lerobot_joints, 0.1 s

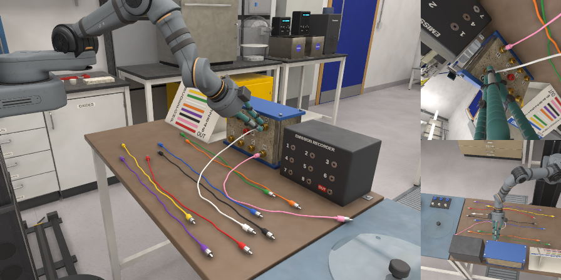R joints 13 46 59 91 80 47 -61, 656 -389 151, 77 -1 -64, -64 1 -77, 16. Torso joints 929. Base. Camera 2 -1072 473, 53 77 -37, 82 -57 0
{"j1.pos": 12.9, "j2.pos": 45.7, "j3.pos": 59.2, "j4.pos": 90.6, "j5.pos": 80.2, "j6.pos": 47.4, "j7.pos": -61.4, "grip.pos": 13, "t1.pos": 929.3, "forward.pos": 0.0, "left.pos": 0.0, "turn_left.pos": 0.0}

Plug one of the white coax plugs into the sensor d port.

{"j1.pos": 12.7, "j2.pos": 46.3, "j3.pos": 58.7, "j4.pos": 91.4, "j5.pos": 80.1, "j6.pos": 47.7, "j7.pos": -61.9, "grip.pos": 24, "t1.pos": 929.4, "forward.pos": 0.0, "left.pos": 0.0, "turn_left.pos": 0.0}
